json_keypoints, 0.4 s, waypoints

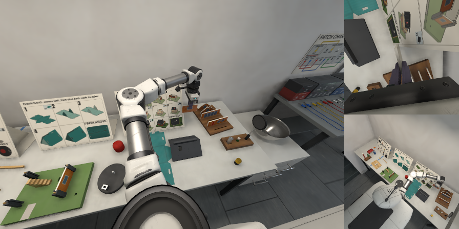R 785 -251 162, 0 0 -100, 100 -3 0, 5. Base. Camera 250 -17 651, 70 -15 -70, -21 -98 0
{"arm": {"points": [785.2, -251.3, 282.2, 772.7, -250.9, 162.2, 797.9, -251.6, 162.3]}, "base": [0.0, 0.0, 0.000]}

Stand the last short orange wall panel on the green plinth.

{"arm": {"points": [738.9, -100.1, 282.9, 728.8, -97.1, 162.9, 748.0, -103.1, 162.8]}, "base": [-0.1, -0.2, 0.000]}
